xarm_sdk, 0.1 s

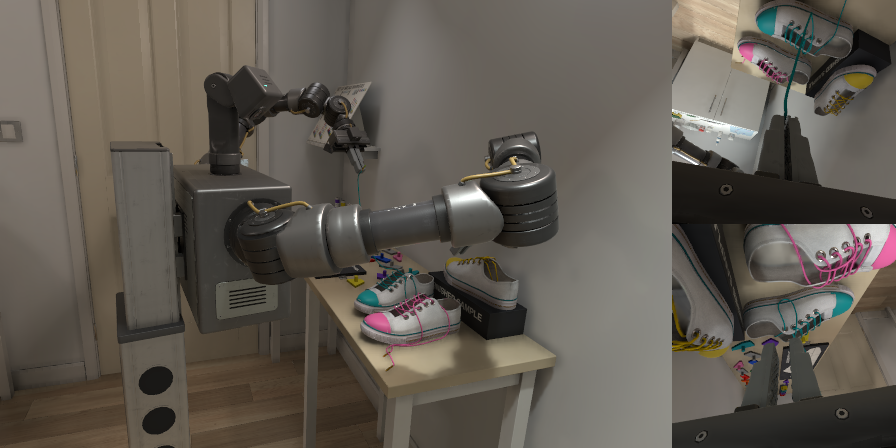R 547 -187 214, -6 58 -81, -99 -10 0, 12. L 466 150 363, 3 -67 -74, 100 6 -1, 2. Base. Camera -154 -898 507, 45 86 -25, 89 -46 4
right.set_servo_cartesian([547.1, -186.6, 214.2, 179.7, 36.0, -84.4])
right.set_gripper_position(96)
left.set_servo_cartesian([465.8, 150.5, 363.2, -179.4, 42.2, 93.8])
left.set_gripper_position(19)
base.move(0.0, 0.0, 0.0)

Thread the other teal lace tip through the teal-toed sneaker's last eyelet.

right.set_servo_cartesian([547.3, -187.6, 213.9, 179.8, 36.1, -84.4])
left.set_servo_cartesian([439.8, 94.7, 320.8, -179.6, 35.6, 96.7])
left.set_gripper_position(0)
base.move(-0.1, 0.0, 0.0)
